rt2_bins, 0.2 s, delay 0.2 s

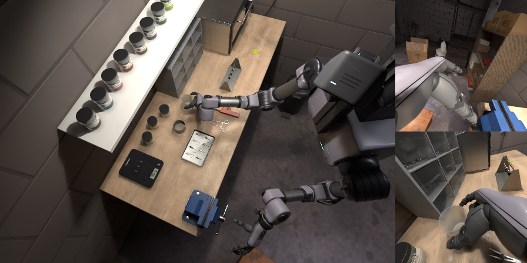R 583 -426 957, 68 -34 -65, -50 -86 -8, 59, tips 15 -4 124, 25 97 125, 5 44 74, -11 40 66, -27 37 60. L 443 335 1065, 75 -14 -65, -21 -98 -3, 96, tips 15 12 123, 26 -105 124, 5 -106 125, -16 -106 122, -40 -102 103. Base. Camera 531 308 2167, 2 -40 -92, -99 10 -6

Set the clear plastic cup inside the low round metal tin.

0 128 128 128 128 128 128 122 128 130 128 128 126 128 128 128 128 128 128 128 128 128 128 128 128 128 128 128 128 0 128 128 128 128 128 128 128 128 128 128 128 128 128 128 128 128 128 128
